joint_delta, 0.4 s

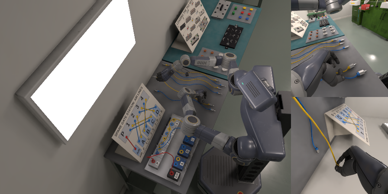R joints 79 72 -81 88 97 -39 -96, 601 -383 125, 78 -25 -57, 32 95 1, 0, tips 15 35 124, 16 57 125, 6 44 66, -10 41 60, -21 41 54. L joints -28 91 -116 51 -24 59 135, 263 -269 37, -44 15 -88, 33 95 0, 8, tips 18 -30 106, 18 -64 107, 7 -43 75, -10 -40 66, -21 -39 59. Torso joints 544. Base. Camera 369 759 1633, 16 -53 -83, -98 -14 -11

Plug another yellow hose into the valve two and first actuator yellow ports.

R493546528504517476535501t501506498i501494498m500500500r500500500l500500500 L500501500501500500501501t500500500i500500500m500500499r500500500l500500500 T499 B500500500
